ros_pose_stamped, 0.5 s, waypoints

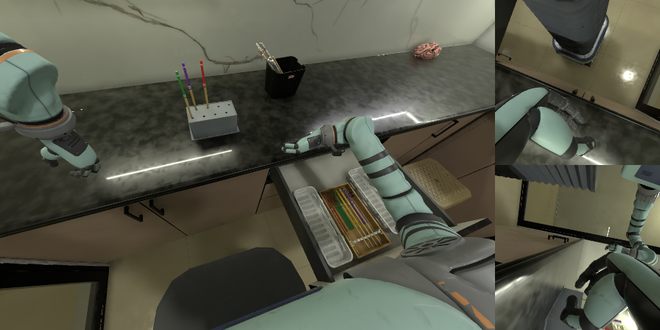R 465 -267 256, 69 42 -59, -42 89 15, 6, tips 15 26 90, 15 53 91, 6 36 62. L 430 268 378, 22 74 -63, 24 59 77, 21, tips 13 -23 104, 17 -56 106, 3 -56 105. Base. Camera 162 -23 682, 50 -19 -84, -28 -96 5
right_pose: {position: {x: 0.4651, y: -0.2669, z: 0.2562}, orientation: {x: -0.162, y: 0.878, z: 0.163, w: 0.421}}
right_gripper: {position: 0.0061}
right_thumb: {thumb_x: 0.0149, thumb_y: 0.0259, thumb_z: 0.0905}
right_index: {index_x: 0.0150, index_y: 0.0529, index_z: 0.0915}
right_middle: {middle_x: 0.0055, middle_y: 0.0363, middle_z: 0.0623}
left_pose: {position: {x: 0.4297, y: 0.2677, z: 0.3779}, orientation: {x: 0.160, y: 0.889, z: 0.426, w: 0.048}}
left_gripper: {position: 0.0210}
left_thumb: {thumb_x: 0.0126, thumb_y: -0.0226, thumb_z: 0.1043}
left_index: {index_x: 0.0175, index_y: -0.0561, index_z: 0.1056}
left_middle: {middle_x: 0.0031, middle_y: -0.0562, middle_z: 0.1054}
base: {forward: 0.0000, left: 0.0000, turn_left: 0.000}

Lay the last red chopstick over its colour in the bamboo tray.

right_pose: {position: {x: 0.5914, y: -0.1348, z: 0.3228}, orientation: {x: -0.243, y: 0.724, z: 0.245, w: 0.597}}
right_index: {index_x: 0.0150, index_y: 0.0530, index_z: 0.0921}
right_middle: {middle_x: 0.0055, middle_y: 0.0364, middle_z: 0.0624}
left_pose: {position: {x: 0.4299, y: 0.2681, z: 0.3777}, orientation: {x: 0.160, y: 0.889, z: 0.426, w: 0.048}}
left_thumb: {thumb_x: 0.0126, thumb_y: -0.0227, thumb_z: 0.1043}
left_index: {index_x: 0.0175, index_y: -0.0562, index_z: 0.1056}
left_middle: {middle_x: 0.0031, middle_y: -0.0561, middle_z: 0.1054}
base: {forward: 0.0000, left: -0.0001, turn_left: 0.000}
